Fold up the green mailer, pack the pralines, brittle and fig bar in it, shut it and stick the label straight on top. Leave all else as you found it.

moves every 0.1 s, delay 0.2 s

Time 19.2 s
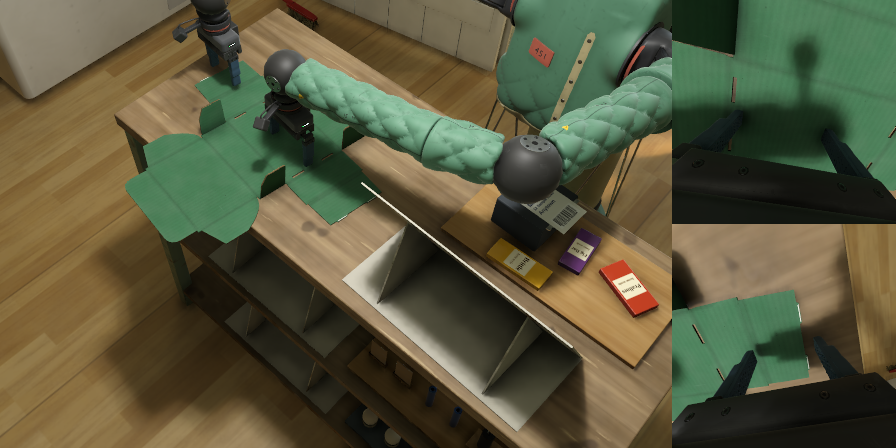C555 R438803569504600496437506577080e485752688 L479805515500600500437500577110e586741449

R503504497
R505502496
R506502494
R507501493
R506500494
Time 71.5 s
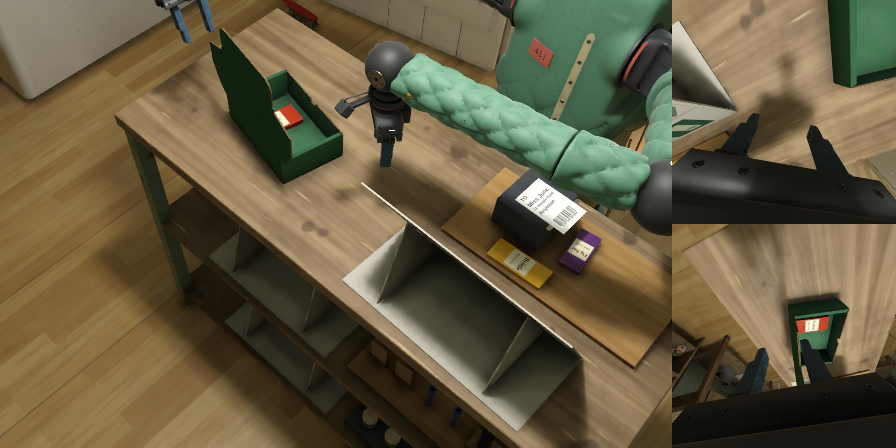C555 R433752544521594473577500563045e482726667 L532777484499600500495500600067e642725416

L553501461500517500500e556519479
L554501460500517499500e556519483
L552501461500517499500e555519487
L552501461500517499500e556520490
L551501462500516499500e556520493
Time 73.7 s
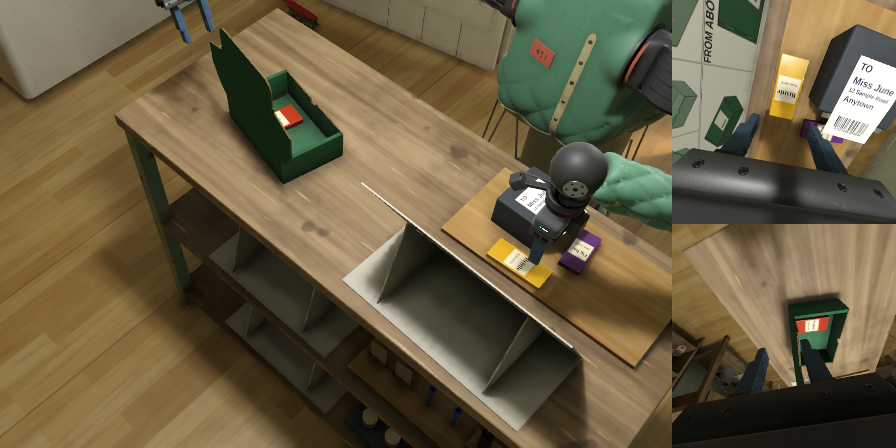C555 R433752544521594474577500563045e482726667 L598779433500600500566500575067e719747406

L500518501e497506498
L499537501500501500500e497513497
L500540500e498515497
L501533500e498512498
L502519500500500500500
L501507501
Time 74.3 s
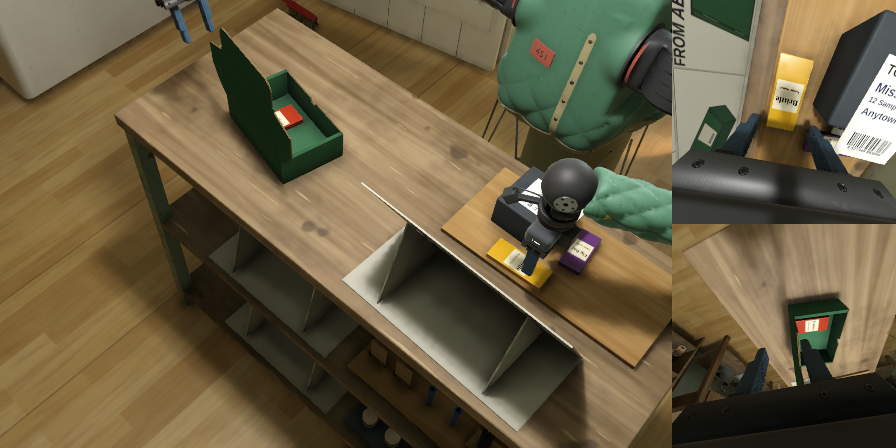C555 R433752544521594474577500563045e482726667 L597793433500600500566500575067e720752405

hold
hold
hold
L501506500
L501512500
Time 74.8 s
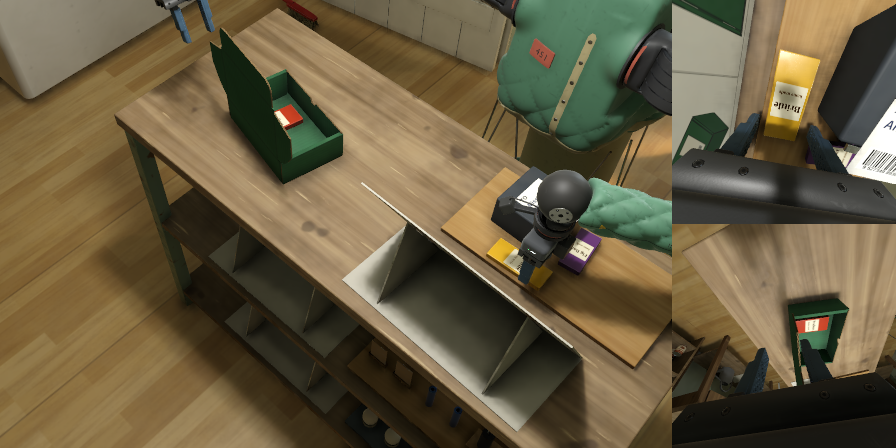C555 R433752544521594473577500563045e482726667 L597797433500600500566500575067e720753405

L502512500
L502507500500500500474
L501503500
hold
hold
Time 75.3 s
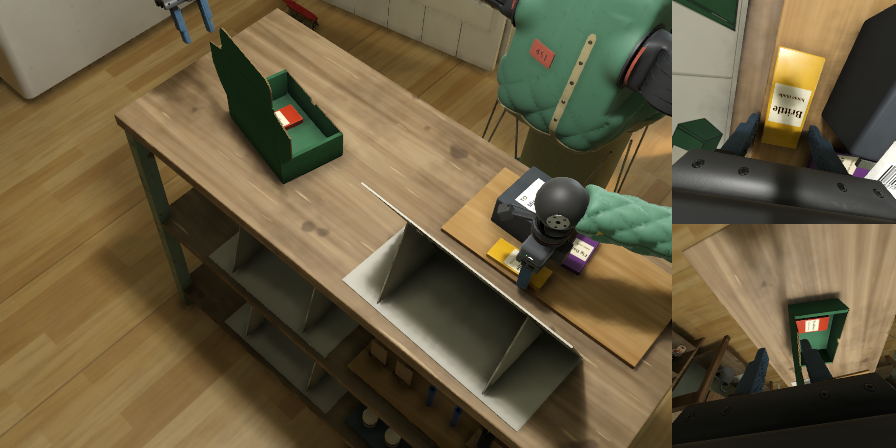C555 R433752544521594474577500563045e482726667 L597802433500600500566500575064e720755405

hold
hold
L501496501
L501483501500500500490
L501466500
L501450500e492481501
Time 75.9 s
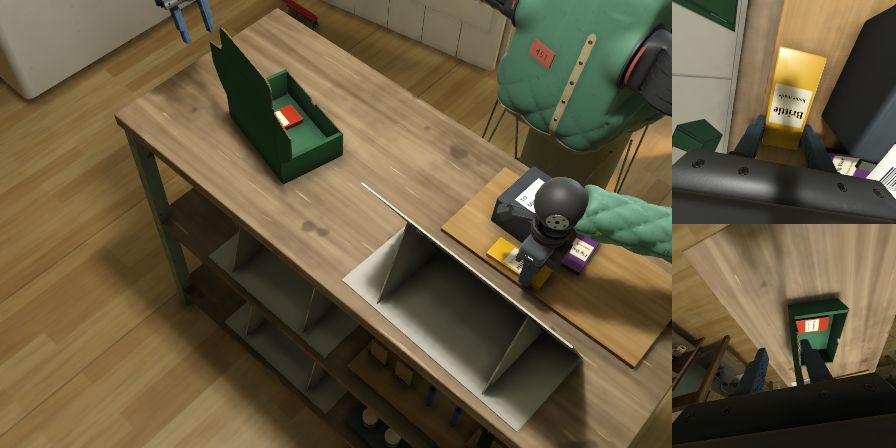C555 R433752544521594474577500563045e482726667 L597799433500600500566500575049e720754405

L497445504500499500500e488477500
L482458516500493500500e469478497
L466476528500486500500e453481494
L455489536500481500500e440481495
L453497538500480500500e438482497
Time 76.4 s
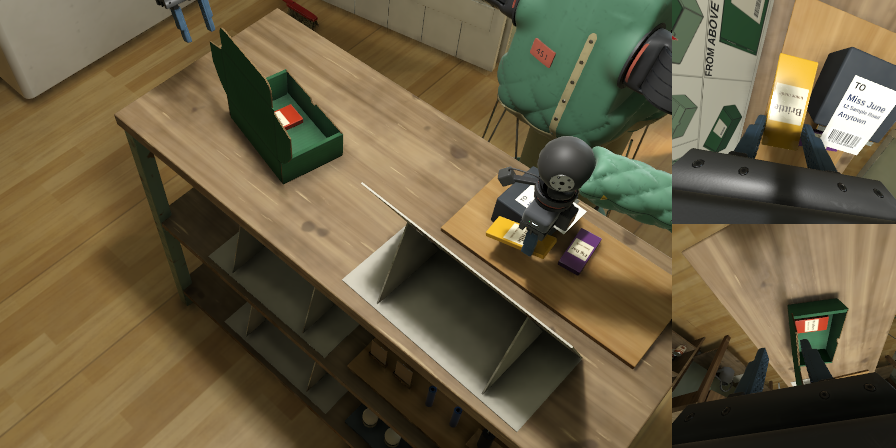C555 R433752544521594473577500563045e482726667 L589777440500600500558500581039e708743404

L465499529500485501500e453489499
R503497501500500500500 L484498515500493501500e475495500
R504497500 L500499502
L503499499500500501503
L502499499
